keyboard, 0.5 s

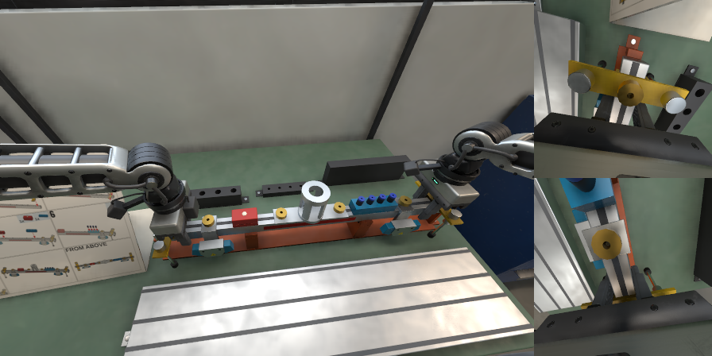R 388 431 308, 0 100 0, -12 0 99, 30. L -186 432 240, 0 100 0, -12 0 99, 30. Base. Head -7 46. Camera 507, 0 72 70, 100 0 0

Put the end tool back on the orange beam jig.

R> f8 x30 L> f9 x30
